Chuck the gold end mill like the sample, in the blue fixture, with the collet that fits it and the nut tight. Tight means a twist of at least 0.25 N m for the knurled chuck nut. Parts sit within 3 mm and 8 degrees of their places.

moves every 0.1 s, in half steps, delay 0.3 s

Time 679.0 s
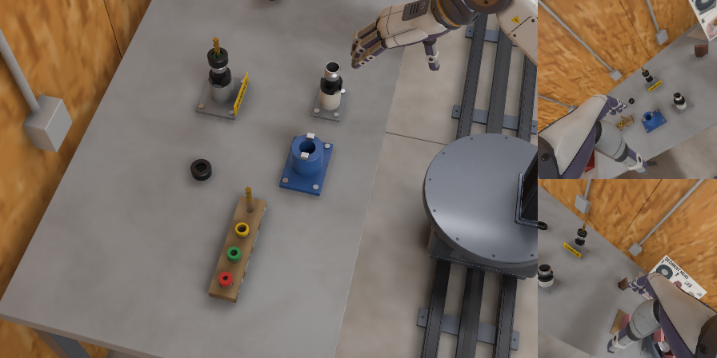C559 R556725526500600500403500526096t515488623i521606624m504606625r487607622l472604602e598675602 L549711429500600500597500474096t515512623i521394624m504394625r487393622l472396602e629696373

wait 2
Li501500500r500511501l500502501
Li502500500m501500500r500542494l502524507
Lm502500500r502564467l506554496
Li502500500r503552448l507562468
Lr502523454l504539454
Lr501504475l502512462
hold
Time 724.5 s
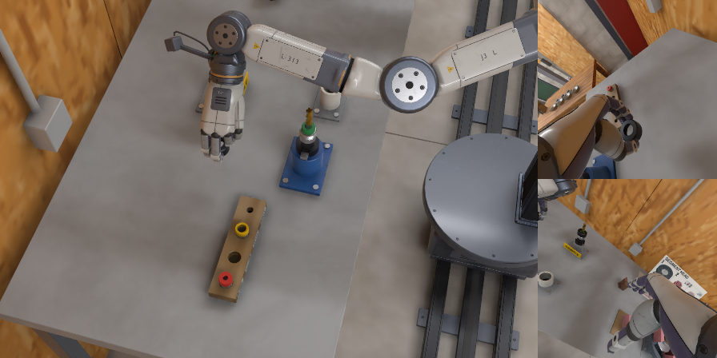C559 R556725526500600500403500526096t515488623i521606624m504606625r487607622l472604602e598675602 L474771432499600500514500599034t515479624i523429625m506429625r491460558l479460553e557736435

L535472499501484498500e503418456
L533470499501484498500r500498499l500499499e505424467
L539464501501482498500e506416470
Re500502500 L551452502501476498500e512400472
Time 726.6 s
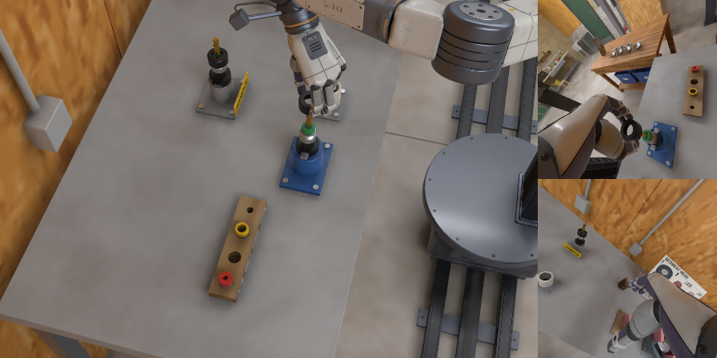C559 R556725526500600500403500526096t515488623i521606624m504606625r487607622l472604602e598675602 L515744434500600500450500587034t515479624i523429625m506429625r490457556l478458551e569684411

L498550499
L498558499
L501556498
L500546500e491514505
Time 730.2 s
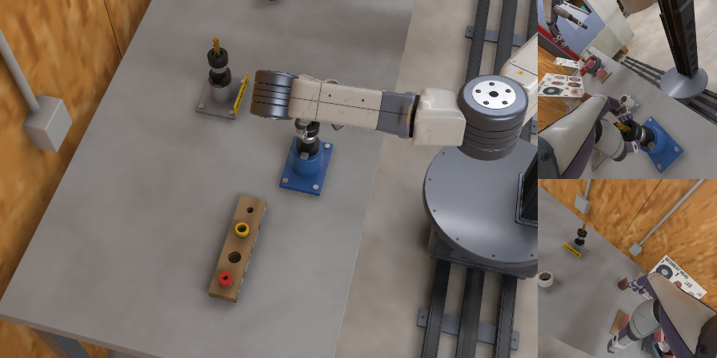C559 R556725526500600500403500526096t515488623i521606624m504606625r487607622l472604602e598675602 L515762434500600501451501413038t516481625i524428625m505428625r490457556l478458551e577705394

L501498503500378500500t500500499r500501503l501501506
L498498504501384503500t500499500r500502504
L497498503501394503500l501500504
L497498503501404503500l500500502
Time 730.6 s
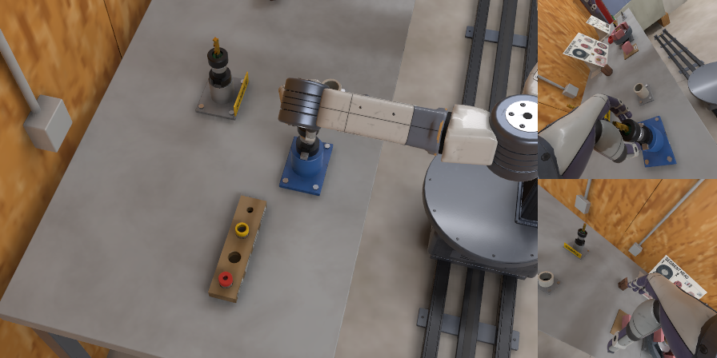C559 R556725526500600500403500526096t515488623i521606624m504606625r487607622l472604602e598675602 L516762434501600499508499400047t515485625i524423625m506422625r490459560l478460554e590707384

L499498502499408502500r500500502
L499498502499410502500l500500501
L499498502500408500500r500499501
L497500501502406501500r500499501
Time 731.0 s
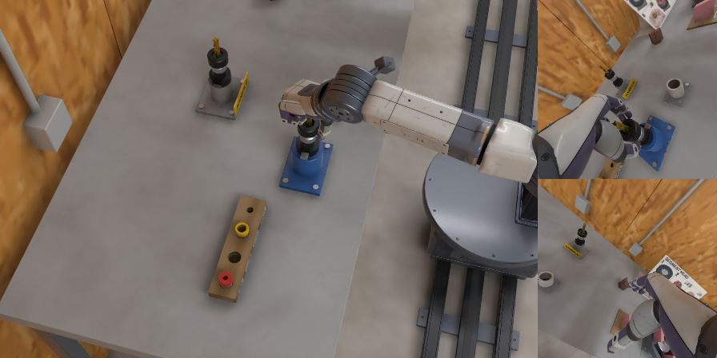C559 R556725526500600500403500526096t515488623i521606624m504606625r487607622l472604602e598675602 L515762434501600500571499430047t515484624i524423625m506422625r490461564l479461559e602710378

L497500501500402500500e464482518
L496502500498394499500
L496500500498384499500e422460541
L496502500498376499500
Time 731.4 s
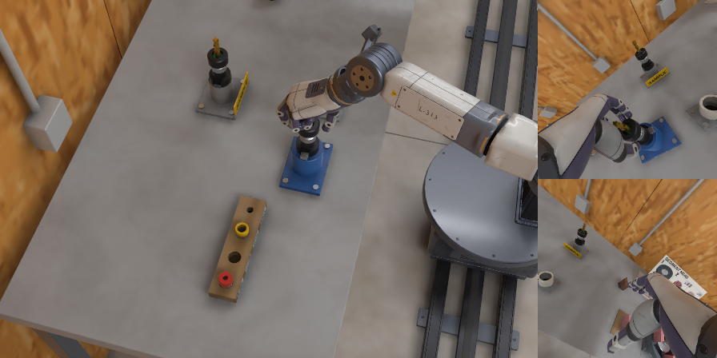C559 R556725526500600500403500526096t515488623i521606624m504606625r487607622l472604602e598675602 L515762435501600500598499482047t515484624i524423625m506422625r490460566l479461560e603710377

L496498498497374501500
L498498499498372499500e403468577
L501500498499372497500
L501500498499372497500
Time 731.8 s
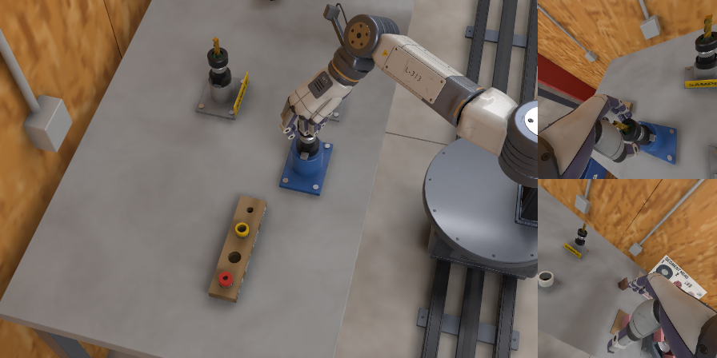C559 R556725526500600500403500526096t515488623i521606624m504606625r487607622l472604602e598675602 L515762435500600501585499552047t515484625i524423625m506422625r490460566l479461560e591704384

L501500498498372495500e431486577
L501500498500382496500e444472572
L500498500499400497500t500497500i500502500m500502500e461470557
L502498501498448499500t500488500i500512500m500512500
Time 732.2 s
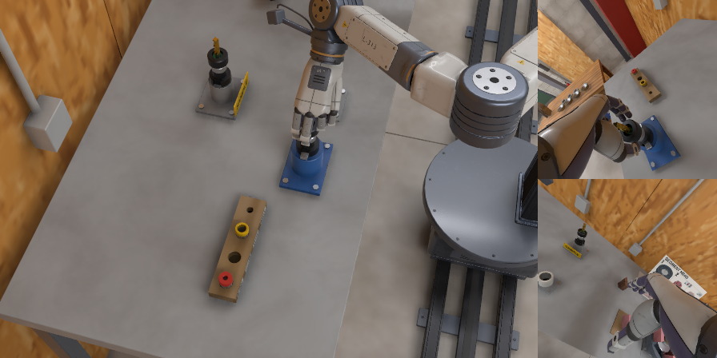C559 R556725526500600500403500526096t515488623i521606624m504606625r487607622l472604602e598675602 L514762434499600501519499598047t515484625i524423625m506422625r490460566l479461560e575701398

L502500501501506498500t500488500
L500500500501564498500t500499500i499500500m500500499
L500502500500602500500t500490497i499501499m500502498r500500499l500500499e539492453
L501502503500622500500t501479494i499506498m500507496r500500497l500500497
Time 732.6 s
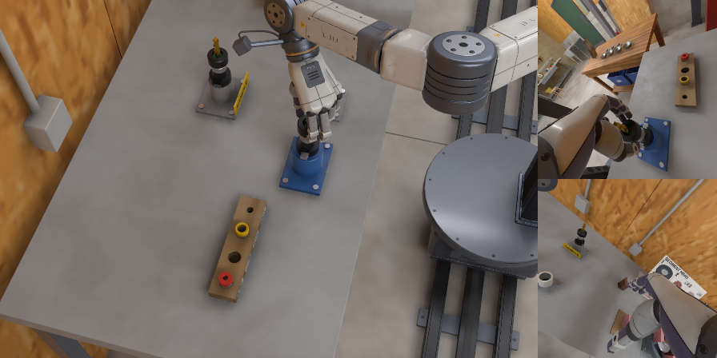C559 R556725526500600500403500526096t515488623i521606624m504606625r487607622l472604602e598675602 L514762434499600500456500590040t515481625i524426625m506425625r490460566l479461560e567696408

L501500503500628500500t501471491i499512497m500512496l501500497
L503500499500626500500t500474492r500500497e579514420
L503500499502628501500t500473492i499514497m500515496r500500497l501499498
L504500500502628501500l501500498
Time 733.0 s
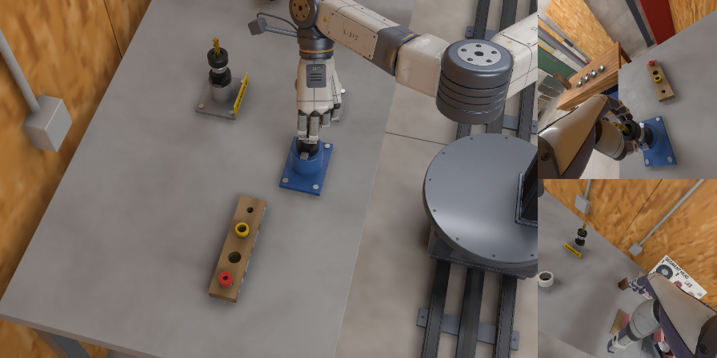C559 R556725526500600500403500526096t515488623i521606624m504606625r487607622l472604602e598676602 L514762434500600500510500599036t517478624i523428625m506427625r490460565l478461559e572695401

L502500501502628501500r500500497l500500498
L503500499502622501500i498512497r500500497l500500498
L503500499501614503500
L503500499501606503500r500499497l500499498
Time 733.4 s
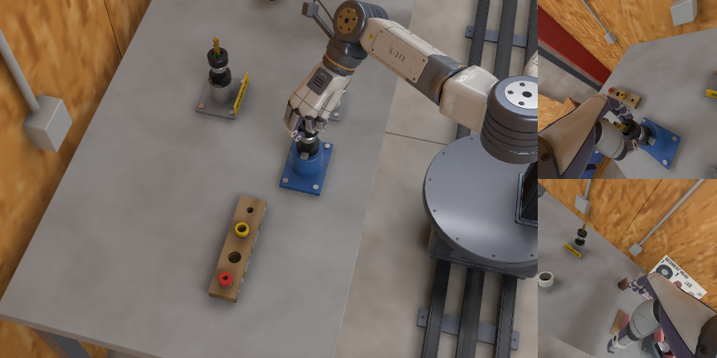C559 R556725526500600500403500526096t515488623i521606624m504606625r487607622l472604602e598675602 L515762435501600500580499560034t517477624i524430625m507427625r490460561l479460556e588700386

L503500499502600501500
L501500498502594501500
L501500498502592501500t500472491r499499499l500499498
L501500498502590501500
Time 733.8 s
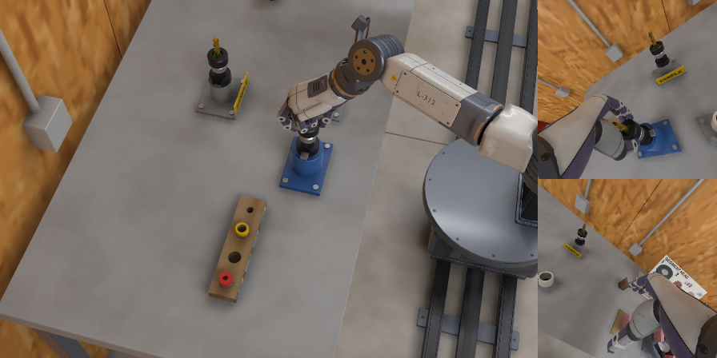C559 R556725526500600500403500526096t515488623i521606624m504606625r487607622l472604602e598675602 L515762435500600499599499488034t517477624i524430625m507427625r491460558l479460553e602708378

L499500497503590499500
L499500497503596499500r500498499
L499500497500606500500
L498500499500616500500
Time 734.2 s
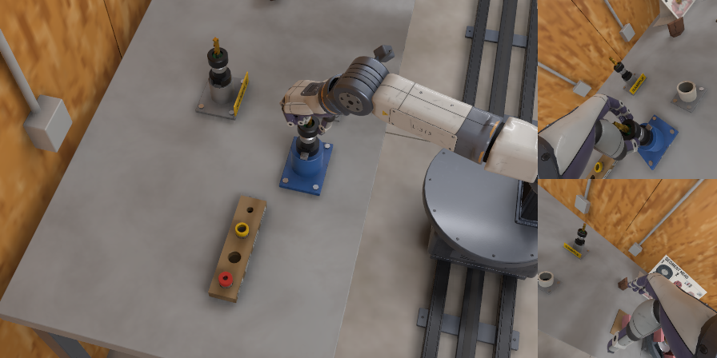C559 R556725526500600500403500526096t515488623i521606624m504606625r487607622l472604602e598675602 L516762435500600499579499439034t516477624i524430625m507427625r490459557l478459552e603709377

L498500499500624500500
L498500499500620500500t499486497i499506499m500507498e404486568
L498500499500604500500t500499500i500499500m500500501
L499498502501576498500t500502500i500498500m500498500
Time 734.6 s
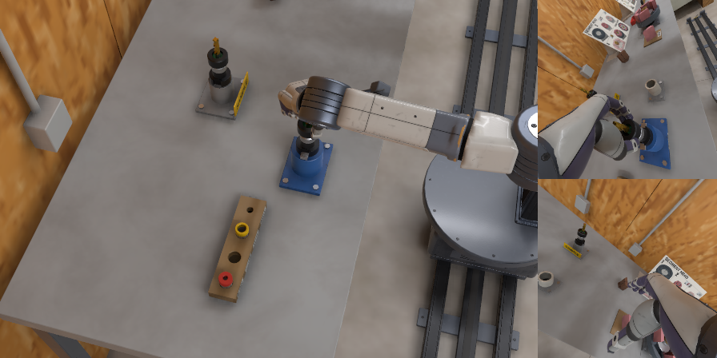C559 R556725526500600500403500526096t515488623i521606624m504606625r487607622l472604602e598675602 L516762434500600499517499401034t516477624i524430625m507427625r490457556l478458551e592706383

L499500502499540497500t500504500i500496500m500496500
Lt498506499i500494500m500494499r500501502l500501501
L500500500498502499500m500497500r500504504l500502505
Lt498503500r500501505l500501504
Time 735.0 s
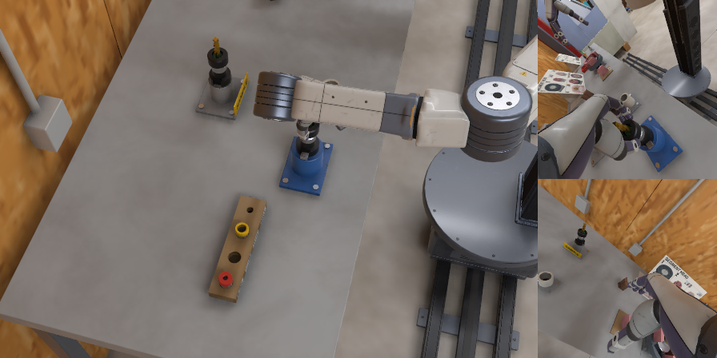C559 R556725526500600500403500526096t515488623i521606624m504606625r487607622l472604602e598675602 L516762434499600501451500413037t517480625i524428625m507426626r490457556l478458551e577705394

L501500498500496500500t499500500r500501503l501502504
L500500500500478500500r500499505l501501504
L500500500500452500500t500499500l501501504e537496468
L500500500498418499500l500499503
